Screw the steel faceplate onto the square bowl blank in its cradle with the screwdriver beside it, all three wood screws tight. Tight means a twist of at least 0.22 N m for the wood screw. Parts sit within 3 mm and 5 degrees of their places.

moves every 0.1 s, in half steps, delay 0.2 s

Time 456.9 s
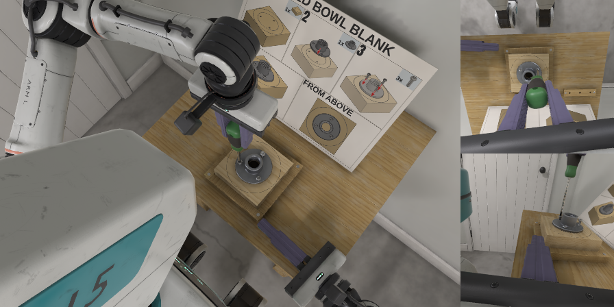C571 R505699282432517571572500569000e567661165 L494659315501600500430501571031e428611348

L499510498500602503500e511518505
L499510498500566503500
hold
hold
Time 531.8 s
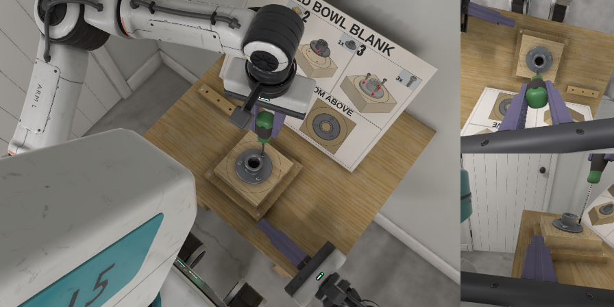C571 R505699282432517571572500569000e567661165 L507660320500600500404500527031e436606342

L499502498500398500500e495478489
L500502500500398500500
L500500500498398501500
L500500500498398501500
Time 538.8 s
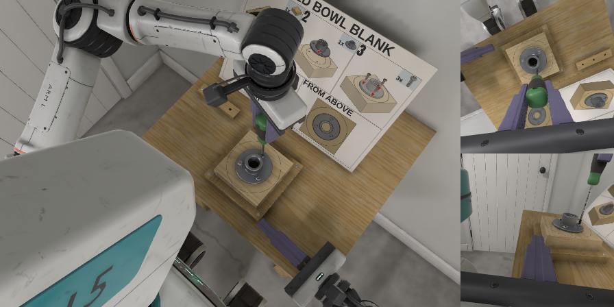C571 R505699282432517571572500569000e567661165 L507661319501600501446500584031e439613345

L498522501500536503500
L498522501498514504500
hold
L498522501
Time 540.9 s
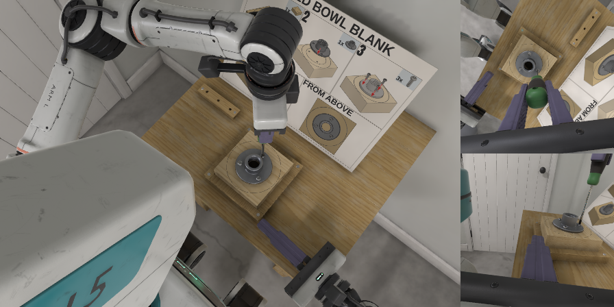C571 R505699282432517571572500569000e567661165 L507661319501600500498500600031e440616346

L498524501500522503500
L498524501501518504500
L500524500501514504500
hold
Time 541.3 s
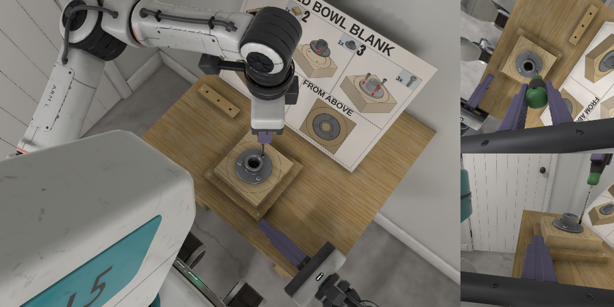C571 R505699282432517571572500569000e567661165 L507661319501600500505500600031e440616346

L498524501500508503500
hold
hold
L500516503500504503500e498500501
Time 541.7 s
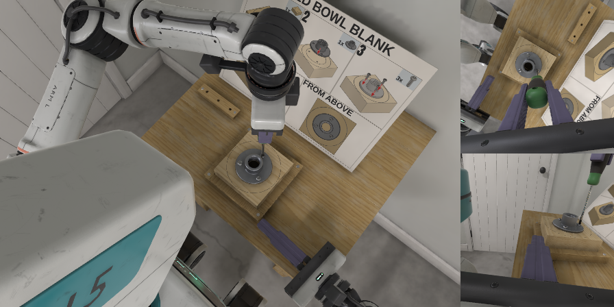C571 R505699282432517571572500569000e567661165 L507661319501600500507500600031e440616346

L500510503500498503500
L498502501500490503500
L498494501501476502500
L498492501501442502500e493470490
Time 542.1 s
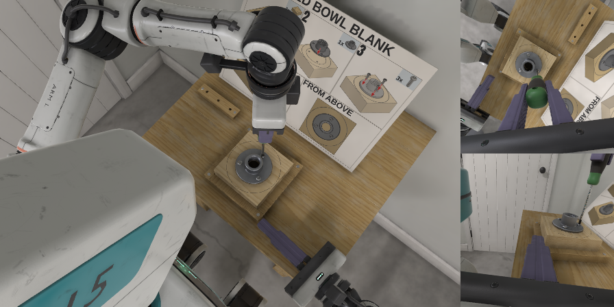C571 R505699282432517571572500569000e567661165 L507661319500600500503500600031e440615346

L498492501501410502500e485456486
L500494500500396500500e487464489
L501498502500392500500
L500498503500392500500e490478493
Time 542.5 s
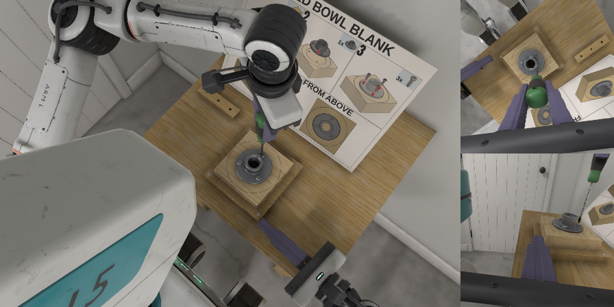C571 R505699282432517571572500569000e567661165 L507659319500600500446500584031e438609343

L498496501500392500500
L499496498502392499500e490476490
L500498497500392500500
L499498498500392500500e492474486
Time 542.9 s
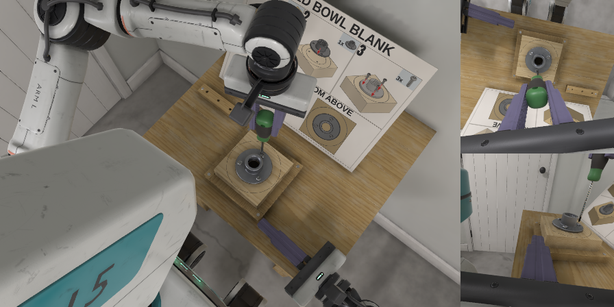C571 R505699282432517571572500569000e567661165 L507659320500600500401500516031e436604342

L499498498500392500500
L497496500500392500500e491472484
L497496500500392500500
L499494498500392500500
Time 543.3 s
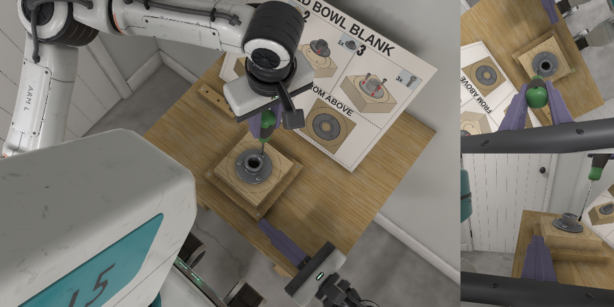C571 R505699282432517571572500569000e567661165 L506658320500600500421500438031e434598339

L499496498500392500500
L500498500500392500500
L500496500500398500500e498474480
L499488498500422500500
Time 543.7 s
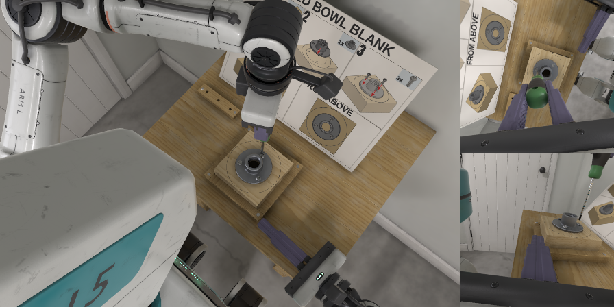C571 R505699282432517571572500569000e567661165 L506657319500600500493500400031e433594336

L495480496500448500500
L490482497500460500500
L488488497500464500500
L483492493500464500500e482482488
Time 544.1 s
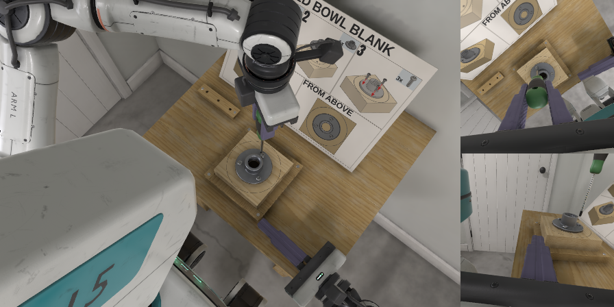C571 R505699282432517571572500569000e567661165 L505654319500600500539500408031e431589332

L477494492500462500500e476480487
L475494489500464500500e474484491
L473498490498464501500e475486493
L471502491498462501500e473486493
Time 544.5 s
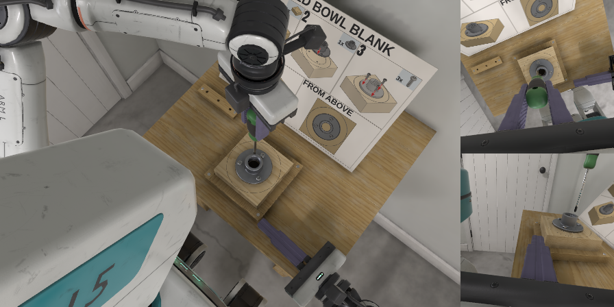C571 R505699282432517571572500569000e567661165 L501653317500600501564500423031e426585330

L471506491500462500500
L478506494500464500500
L487508495500464500500
L493514497500464500500
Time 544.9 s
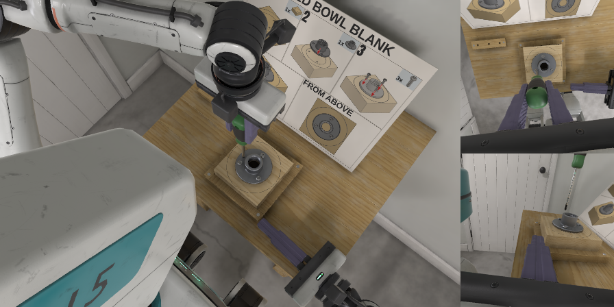C571 R505699282432517571572500569000e567661165 L495654315500600500583500444031e421583329

L494520499500464500500e497502502
L497522500500462500500e500512514
L497520500500462500500e502510513
L500516500500464500500e503500500
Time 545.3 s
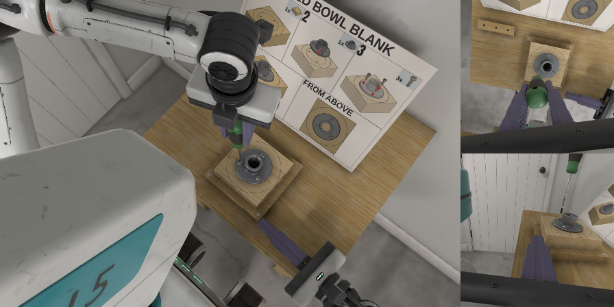C571 R505699282432517571572500569000e567661165 L493657315500600500594500467031e420582328

L502512499500466500500
L502504499500478500500
hold
hold
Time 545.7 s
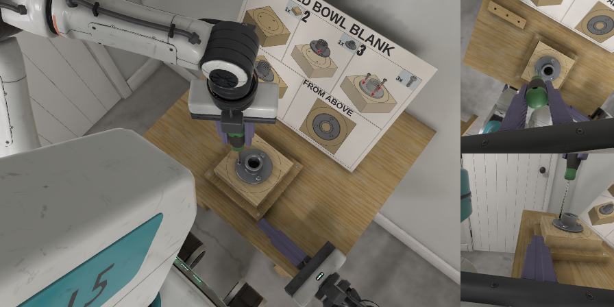C571 R505699282432517571572500569000e567661165 L494660315500600500600500494031e420583329

L500506500
L500512500
L500514500498502501500
L500518500498506501500
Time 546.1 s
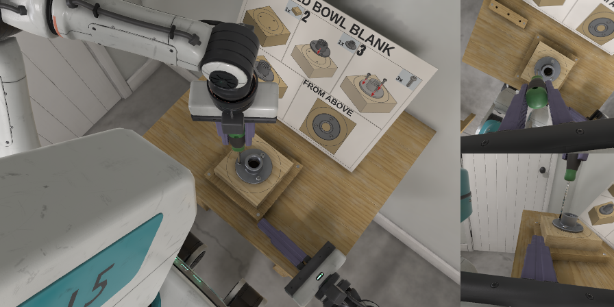C571 R505699282432517571572500569000e567661165 L494661315500600501600500494031e420583329

L500520500498514501500
L497520500498520501500
L498520501498516501500
L498520501498510501500
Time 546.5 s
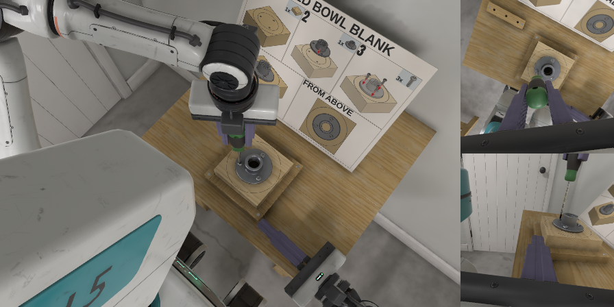C571 R505699282432517571572500569000e567661165 L494661315500600501599500486031e421584330

hold
hold
L498522501498512501500
L498522501498520501500
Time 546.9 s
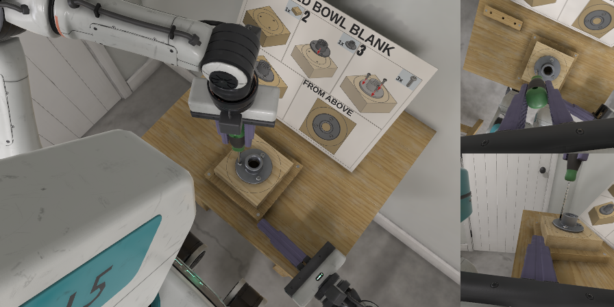C571 R505699282432517571572500569000e567661165 L494661315500600501599500483031e421584330

L498522501498518501500
hold
L498520501498508501500
hold
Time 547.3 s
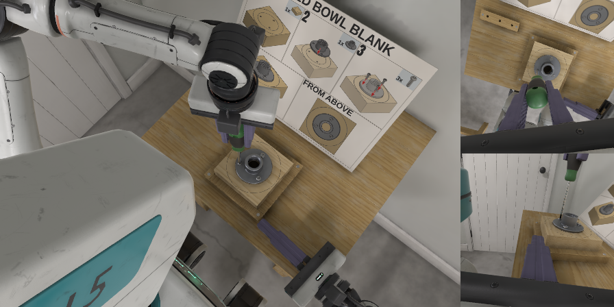C571 R505699282432517571572500569000e567661165 L494661315500600501597500476031e421585331

hold
R503488505501500502514 L500514500500502500500
R506476508501500502510 L500508500500498500500
R507466513501500502500 L498498501498492501500e497492492
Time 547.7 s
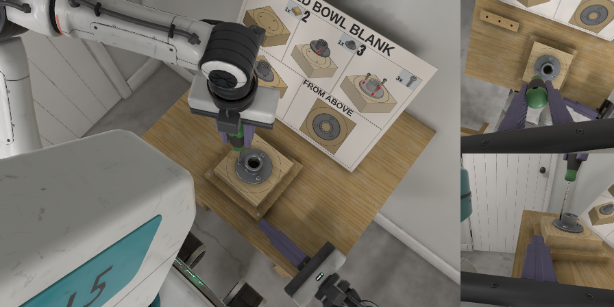C571 R505698282432517571572500569000e567661165 L494661315500600501597500476031e421585331

R508458514502500503515 L497488500498486501500
R507456517 L499480498500482500500
R508456519504500502508 L503480498502478499500
R508456519504500502500 L506480498500472500500e504500499
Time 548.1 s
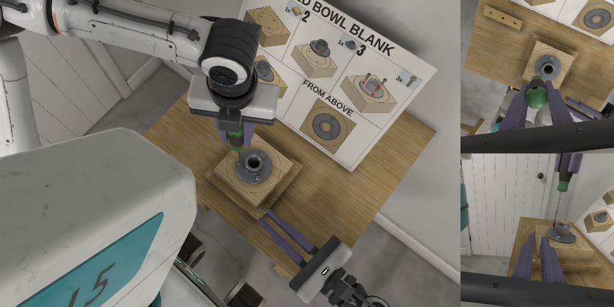C571 R506690285431515571572501569010e568659166 L493659315500600500599500486031e420583329

R510456517502500503509 L506476498500466500500e507502500
R509456516502500503500 L506478498500464500500
R506456515504500502506 L507482493500464500500e506494491
R506456515504500502500 L507490493500464500500e509496491
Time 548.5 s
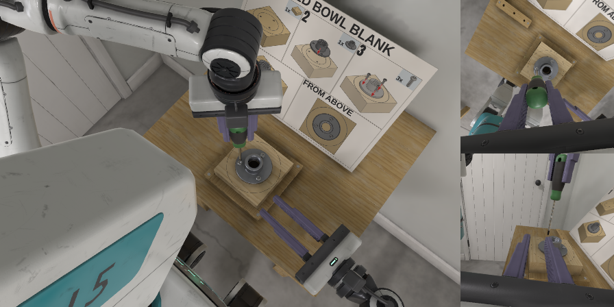C571 R509680289431512571572501569027e569658168 L495654314500600500599500510031e421582328

R506458515502500503506 L510496493500464500500e511498495
R509458516503500505500 L513496491500464500500e513496493
R510458517505500504506 L515496487500464500500e515498494
R508456519 L518496484500464500500
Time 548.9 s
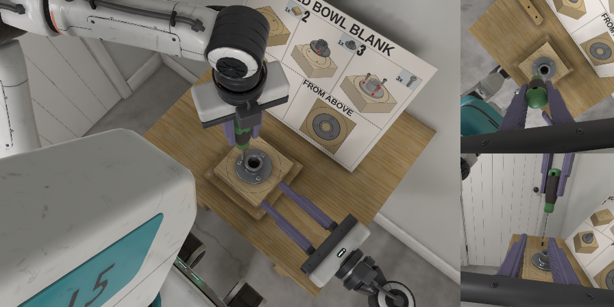C571 R510670292431509571572500570039e570657170 L497652312500600500593500538031e423581326

R507454517502500503506 L522496482500464500500
R506454515 L524496478500464500500
R506458515502502503500 L525496477500464500500
R505468514504502502500 L522498482502472499500
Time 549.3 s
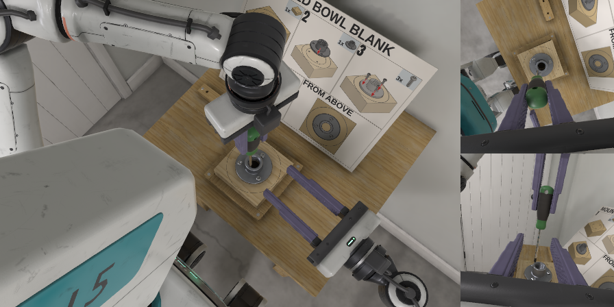C571 R512660296430506571572501570051e572655174 L501651308499600500578501562031e428580323

R501480509 L515500487500482497500
R500490503 L508502494499490498500
R500496500501500502503
L500500500
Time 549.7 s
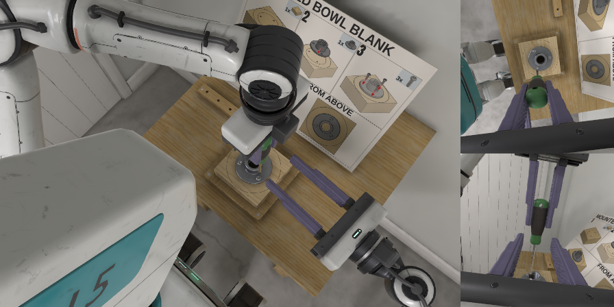C571 R512655298431505572572500569051e573655176 L505651305500600500568500574031e431579319

R500502500500500500500
hold
hold
R500500500
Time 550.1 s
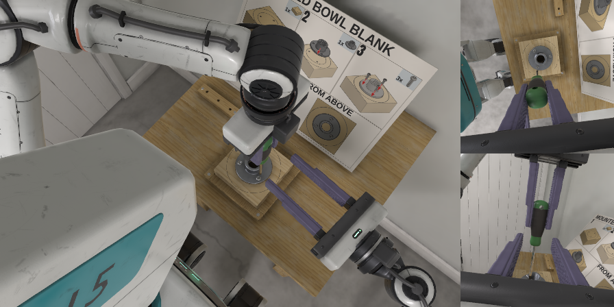C571 R512655298431504572572500569054e573655176 L505651305500600500568500574031e431579319

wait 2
R493502507500500500497
R484504516500500500496
R479504522
R474504526
R473506527
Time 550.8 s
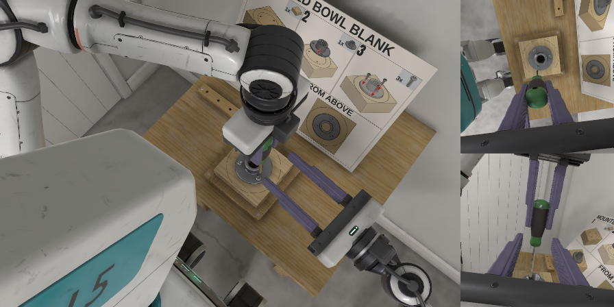C571 R511655300431504572572500569054e573656178 L505651305500600500568500574031e431579319

R474506526500500500496e509498533
R481504518
R487502512
R492502506
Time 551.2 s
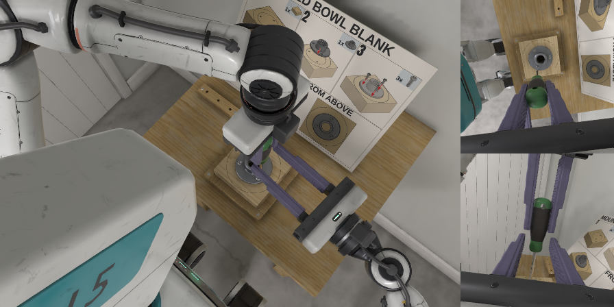C571 R504657306430504572572500570046e575656187 L505651305500600500568500574031e431579319

hold
hold
hold
R500500500500500500460
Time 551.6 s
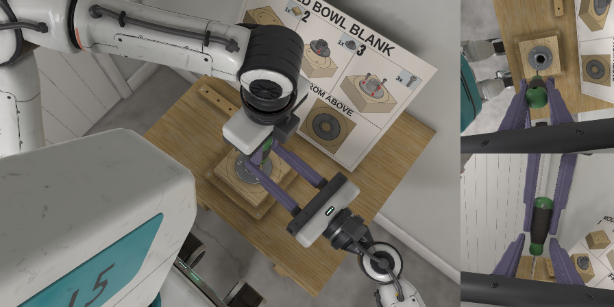C571 R503657307431504572572500569046e576657188 L505651305500600500568500574031e431579319

R500500500500500500460
R500500500500500500460
R500500500500500500460
R500500500500500500490
R500500500500500500490
R500500500500500500490
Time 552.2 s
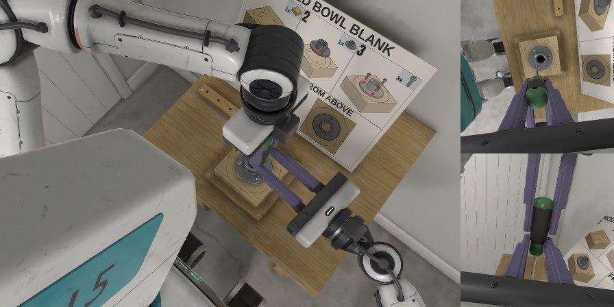C571 R503657307431504572572500569027e576657188 L505651305500600500568500574031e431579319

hold
hold
hold
hold
hold
L500500500500500500539
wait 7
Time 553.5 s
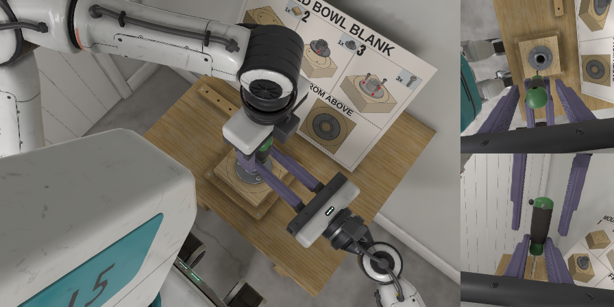C571 R503657307431504572572500569027e576656188 L505651305500600500568500574070e431579319

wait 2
R516500481499498496500 L489498508
R532500462500494490500 L478498518
R539502458501488484500 L470496527e470498509
R542506465500482480500 L466496532e463498514
R540508474501480477500 L461498531500504500500e461510528
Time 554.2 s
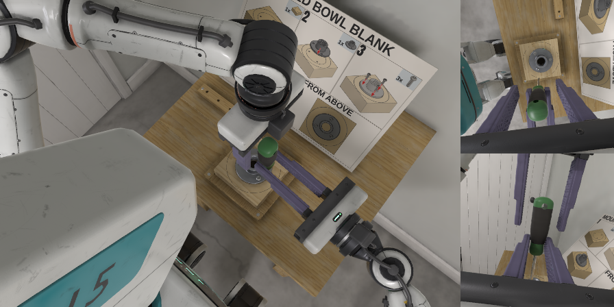C571 R507657302429508570570497572027e575654181 L502651308500600500568500574070e427579321

R539512482500478473500 L458502530501510502500e461520538
R538514488502478472500 L456502531501512502500
R540514491502478472500 L457500529500512500500
R540516494500478473500 L454498525500514500500
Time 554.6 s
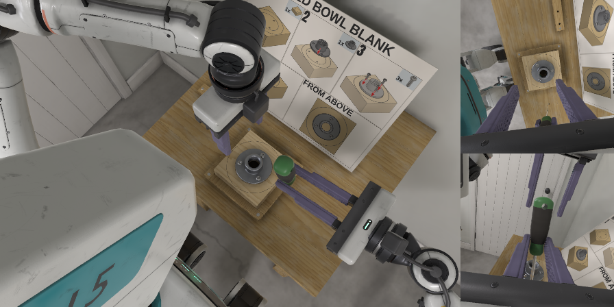C571 R516659296422522558556484581027e576651183 L493651315500600500571500570070e417582328

R540518494499480471500 L454496525501514502500
R540520494501480470500 L453496524500514503500
R543522494502478472500 L452498519500514500500
R542522497500478473500 L462500515500512500500
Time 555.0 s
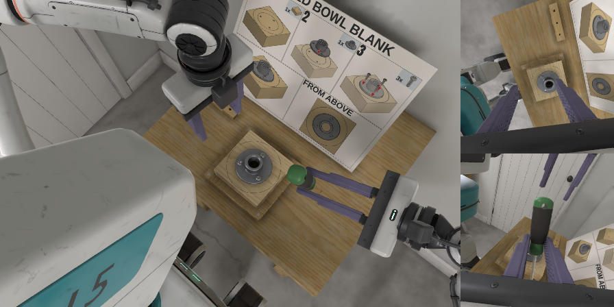C571 R525663295420539545537474589027e577648191 L483650321500600500578500563070e407585333

R540522498500480473500 L474500511501508502500
R543526499502480472500 L486500505
R546530502502478472500 L496500501
R544530503499478471500 L500500500498500501500
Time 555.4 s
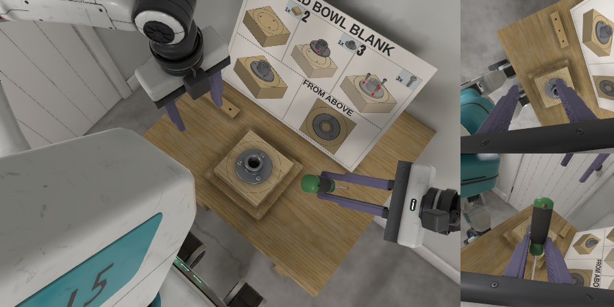C571 R535668294423555532516467593027e578646200 L475650324500600500583500556070e401587334

R542528504499480471500
R540528504502480472500
R540528504502478472500
R540528504502480472500
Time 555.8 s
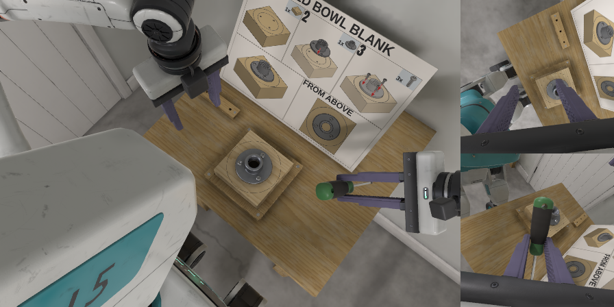C571 R545675294432571520493466594027e577643209 L475650324500600500583500556070e401588334

R539526506502480472500
R537526508499478471500e492478530
R537528510499478471500 Le498496494
R537530513502480472500
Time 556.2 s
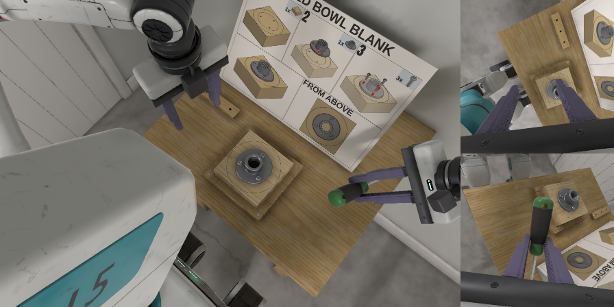C571 R553681295446584511470469590027e576639217 L475650324500600500583500556070e401588334

R537532513502480472500
R535534512502478472500
R534536513502478472500
R532538514502480472500
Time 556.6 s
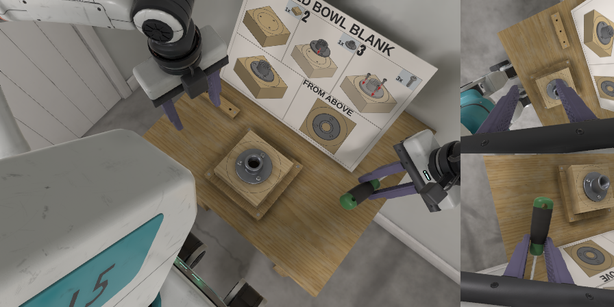C571 R561688298464593504450478584027e575637223 L475650324500600500583500556070e401587334

R529540516502480472500
R527542517502478472500
R526542519502480472500
R520534515501484477500
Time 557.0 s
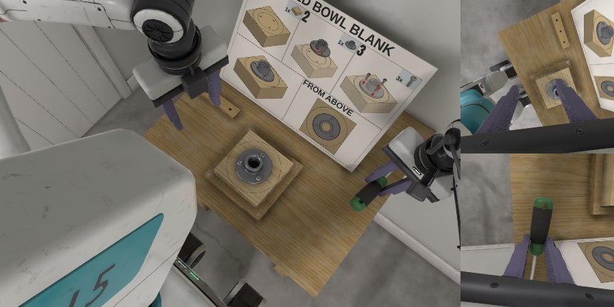C571 R568696300482598501435488575027e574638226 L475650324500600500583500556070e401587334

R514522512500488486500
R507510507
R503502500502500499500
hold
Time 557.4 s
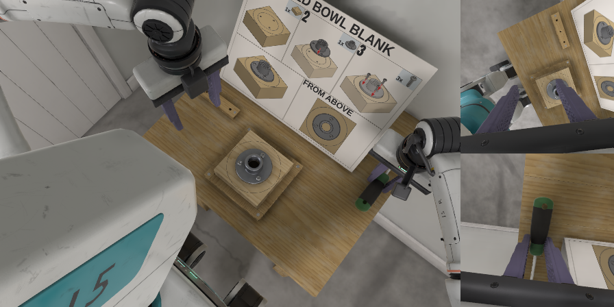C571 R572704304499600499425500566027e572639229 L475650324500600500583500556070e401587334

hold
R498508501
R497518500
R497524500
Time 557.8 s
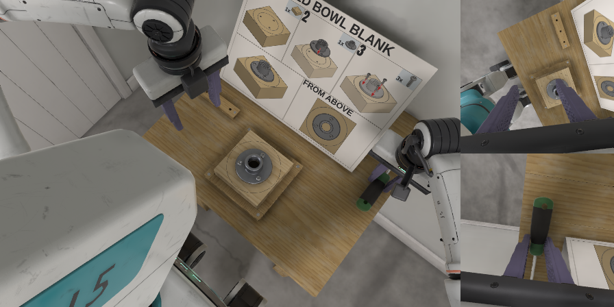C571 R573704304500600500425499566027e573639229 L475650324500600500583500556070e401587334

R497522500
R498518501
R500514500
R500510500
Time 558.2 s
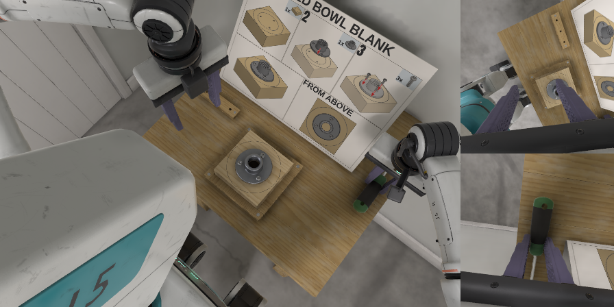C571 R572709304499600500425499566027e573641229 L475650324500600500583500556070e401587334

R500508497
hold
hold
R500502500499500498526
